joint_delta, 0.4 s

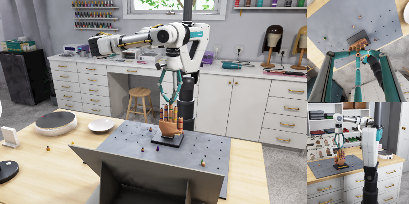R joints 78 78 -66 115 -88 102 52, 386 -341 220, -2 0 -100, -97 25 1, 11, tips 0 -11 198, 10 7 199, -11 7 198. Torso joints 445. Base. Camera 1187 -799 611, -83 39 -40, 42 91 -1

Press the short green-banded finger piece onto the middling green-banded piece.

R496500498501497495501489t500516494i478489490m521487491 B500500500
